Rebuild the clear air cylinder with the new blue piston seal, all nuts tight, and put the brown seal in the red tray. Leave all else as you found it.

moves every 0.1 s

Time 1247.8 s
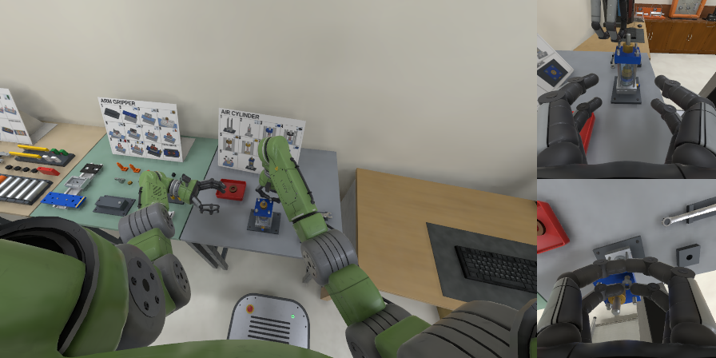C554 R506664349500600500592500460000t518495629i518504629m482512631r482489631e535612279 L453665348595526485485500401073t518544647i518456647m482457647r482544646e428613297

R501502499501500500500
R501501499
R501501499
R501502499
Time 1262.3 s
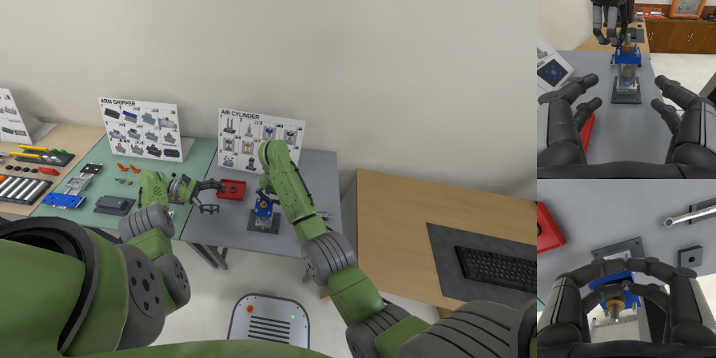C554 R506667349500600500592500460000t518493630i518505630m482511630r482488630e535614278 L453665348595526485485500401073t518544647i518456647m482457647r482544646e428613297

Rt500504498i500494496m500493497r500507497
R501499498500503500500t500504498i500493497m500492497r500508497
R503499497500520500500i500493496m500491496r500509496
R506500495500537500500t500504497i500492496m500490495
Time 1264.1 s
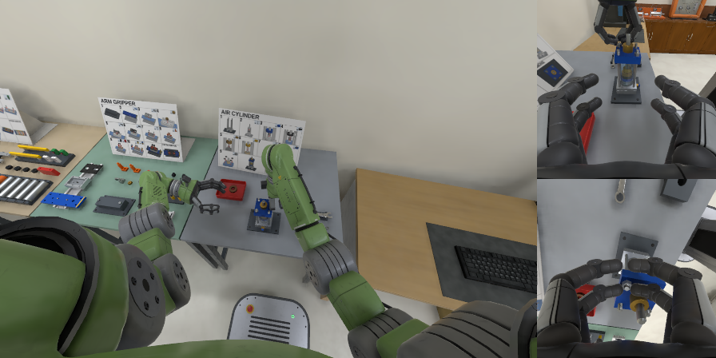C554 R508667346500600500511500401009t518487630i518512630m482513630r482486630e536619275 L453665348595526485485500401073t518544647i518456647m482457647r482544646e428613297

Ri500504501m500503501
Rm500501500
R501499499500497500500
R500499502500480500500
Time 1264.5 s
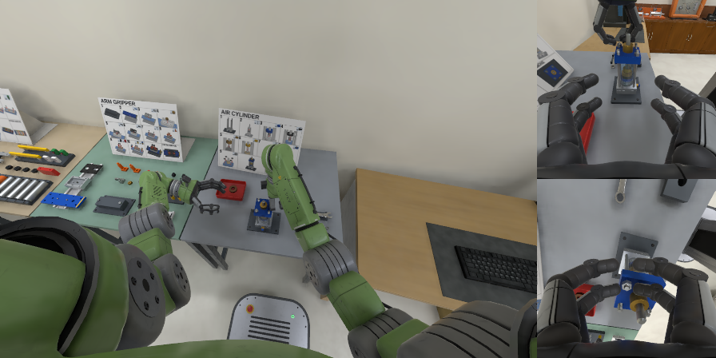C554 R508667346501600500512500401015t518484631i518515631m482516631r482484631e536619275 L453665348595526485485500401073t518544647i518456647m482457647r482544646e428613297

R499499505500463500500
R498499505500454500500
R497499504500452500500
R496499504500451500500
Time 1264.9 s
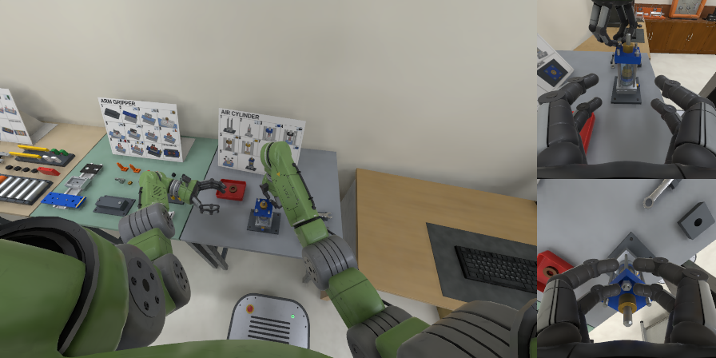C554 R508667348501600500559499419015t518484631i518515631m482516631r482484631e535616277 L453665348595526485485500401073t518544647i518456647m482457647r482544646e428613297

R495499503500454501500
R497499501500471501500
R499499499501489500500
R501499499501498500500
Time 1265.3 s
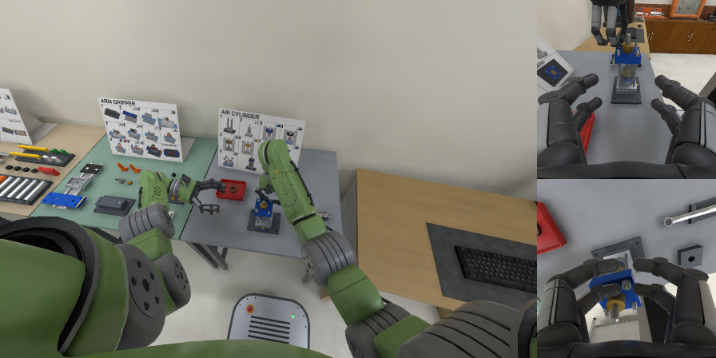C554 R506667349500600500592499460015t518484631i518515631m482516631r482484631e535614278 L453665348595526485485500401073t518544647i518456647m482457647r482544646e428613297

hold
hold
Rt500504500i500497500m500497500r500503500
Rt500506500i500495500m500495500r500505500
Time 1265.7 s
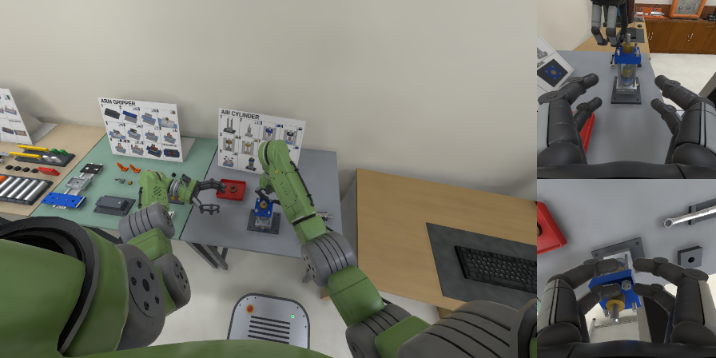C554 R506667350500600500592500460015t518484631i518515631m482516631r482484631e535614278 L453665348595526485485500401073t518544647i518456647m482457647r482544646e428613297

Ri500495500m500495500r500505500
R501500498t500504500i500495500m500495500r500505500
Rt500503500i500495500m500495500r500501500
Rt500504500i500495500m500500499
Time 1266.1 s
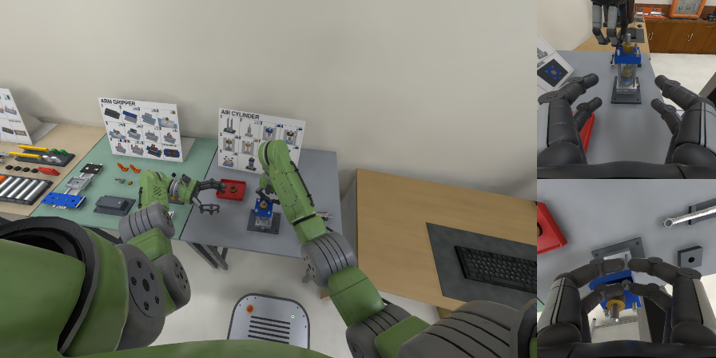C554 R506667349500600500592500460002t518491631i518509631m482511631r482488631e535614278 L453665348595526485485500401073t518544647i518456647m482457647r482544646e428613297

Rt500504499i500495499m500500499
Rt500501498i500497498m500496497r500505497
Rt500503497i500494496m500491496r500509496
Rt500502497i500495496m500492496r500507496
Ri500495497m500491496r500508496
Rt500503498i500494497r500509496
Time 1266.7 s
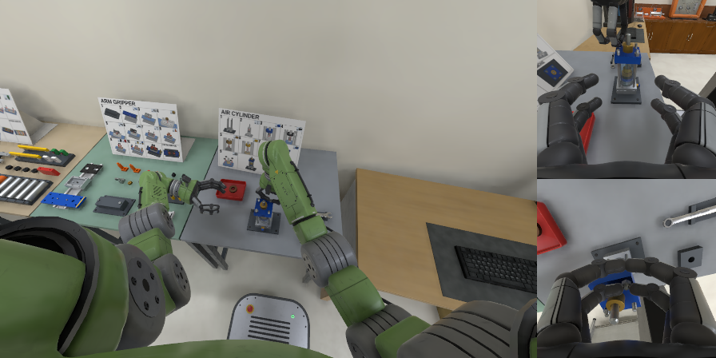C554 R506667349500600500592500460000t518493630i518505629m482511631r482488631e535614278 L453665348595526485485500401073t518544647i518456647m482457647r482544646e428613297

R501500498500503500500i500494496m500490495r500510495
R503500497500519500500t500504497i500493496m500489494r500511494
R505500495500537500500t500505497i500493495r500512493
R506500494500547500500i500492495m500487493r500513493
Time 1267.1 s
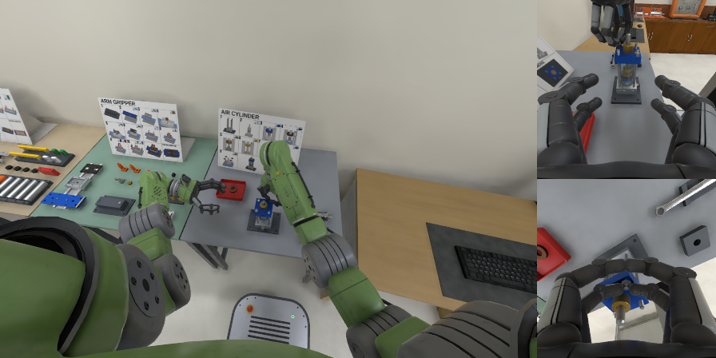C554 R507667349500600500578500438000t518493629i518505629m482511631r482488631e535615277 L453665348595526485485500401073t518544647i518456647m482457647r482544646e428613297

R505500493500549500500t500506497i500491495
R504500492500549500500t500506496i500491494m500486492r500514492
R503500492500546500500i500490493m500485491r500515491
R502500495500529499500t500507496i500489493m500484491r500516491
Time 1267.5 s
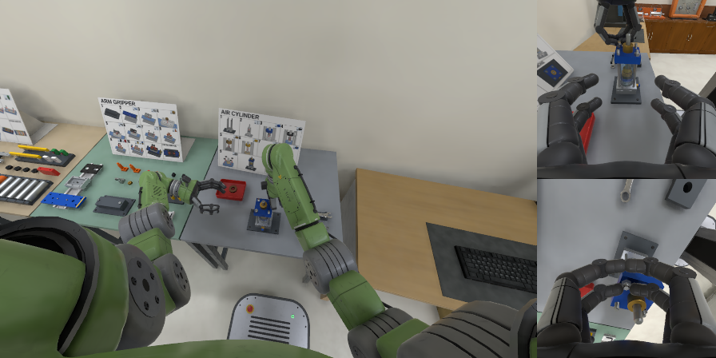C554 R508667346500600500515500401000t518494629i518505629m482511631r482488631e536619276 L453665348595526485485500401073t518544647i518456647m482457647r482544646e428613297

R501500498500511499500t500507495m500484490r500516490
R501500499i500488492m500483489r500517489
Rt500508495i500487492m500482489r500518489
hold
Rt500504497i500492495m500487492r500513492
Rt500496500i500503499m500496497r500504497
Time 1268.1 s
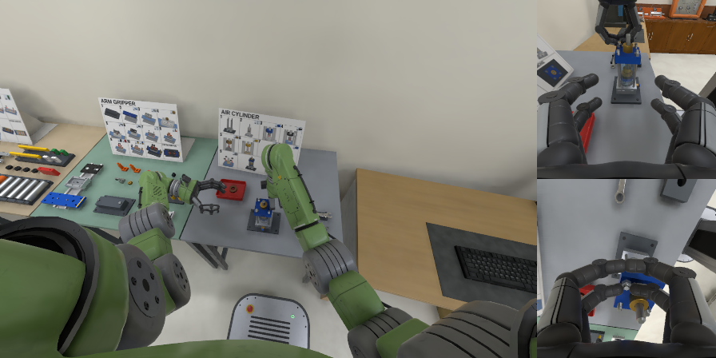C554 R508667346501600500511500401000t518493629i518504629m482511631r482488631e536619275 L453665348595526485485500401073t518544647i518456647m482457647r482544646e428613297

Rt500491501i500510501m500503499r500497499
Rt500492502i500511502m500505500
Rr500496500
hold
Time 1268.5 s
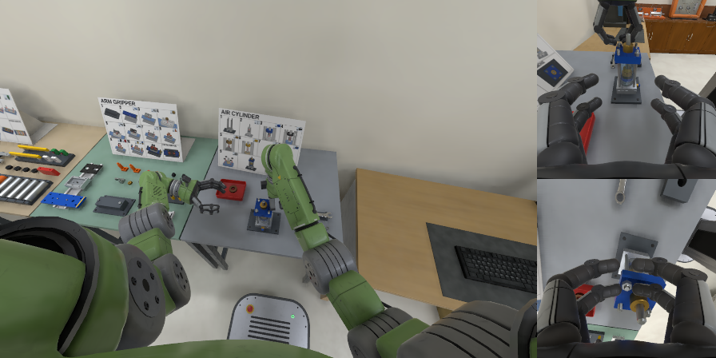C554 R508667346501600500511500401014t518485631i518515630m482515631r482485630e536620275 L453665348595526485485500401073t518544647i518456647m482457647r482544646e428613297

Rt500499500m500501500r500499500
R501499499500497500500
R500499502500481500500
R499499505500463501500
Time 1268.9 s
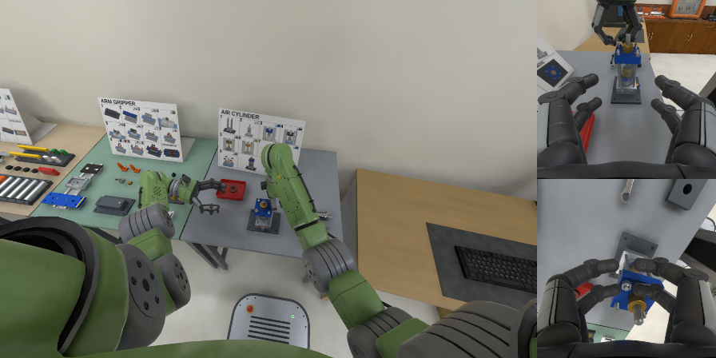C554 R508667347501600500529499404015t518484631i518515631m482516631r482484630e536619276 L453665348595526485485500401073t518544647i518456647m482457647r482544646e428613297

R498499505500454501500
R497499505500452500500
R495499504501451500500
R495498503501454501500
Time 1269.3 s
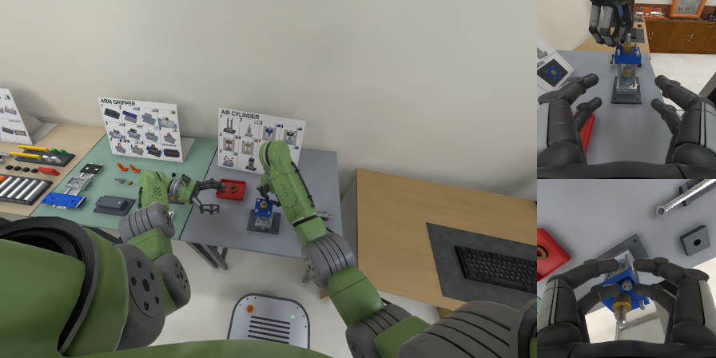C554 R506667349501600500583500445015t518484631i518515631m482516631r482484630e535615278 L453665348595526485485500401073t518544647i518456647m482457647r482544646e428613297

R497499500500471500500
R500499499500489500500
R501499499
hold
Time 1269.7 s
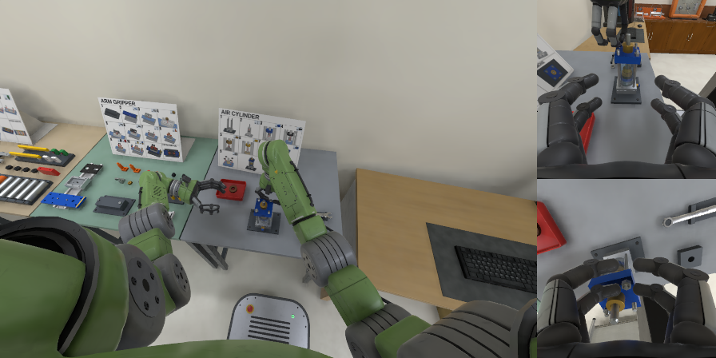C554 R506667349501600500592499460015t518484631i518515631m482516631r482484630e535614278 L453665348595526485485500401073t518544647i518456647m482457647r482544646e428613297

R501499499t500503500i500497500m500497500r500502500
Rt500505500i500495500m500495500r500505500
R501500499t500505500
Rt500504500i500495500m500495500r500505500
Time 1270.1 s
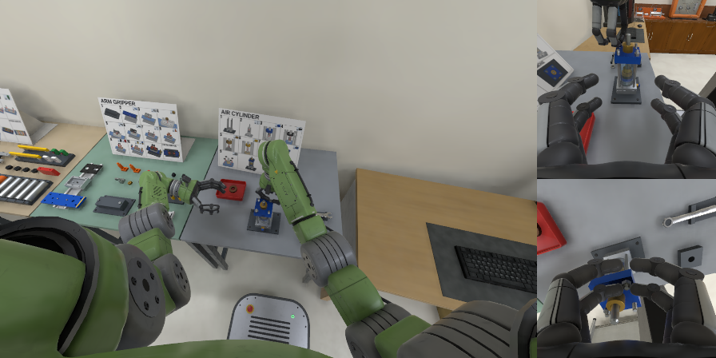C554 R506667349501600500592499460007t518489631i518512631m482512631r482488630e535614278 L453665348595526485485500401073t518544647i518456647m482457647r482544646e428613297

Rt500503500i500495500m500495500r500502500
Rt500503500i500495500m500499500r500499500
Rt500504500i500495500m500500499r500500499
Rt500504500
